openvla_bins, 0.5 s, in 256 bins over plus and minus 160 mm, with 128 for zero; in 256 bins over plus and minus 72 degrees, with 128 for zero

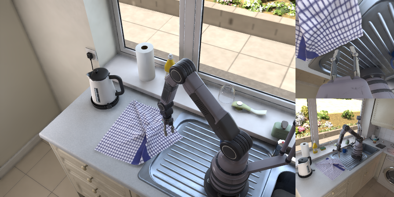R 112 175 1474, 13 74 65, 89 -38 25, 29. Camera 1272, -7 -70 -71

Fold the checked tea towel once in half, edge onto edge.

156 118 145 124 116 116 91
